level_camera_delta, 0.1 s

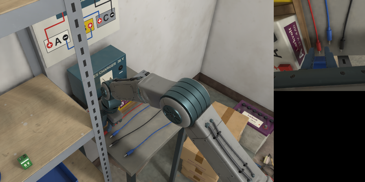R -132 851 621, -19 98 -1, 68 12 -72, 23. Base. Camera 907, 0 72 70, 100 1 0

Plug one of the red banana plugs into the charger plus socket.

R495508498501496500500
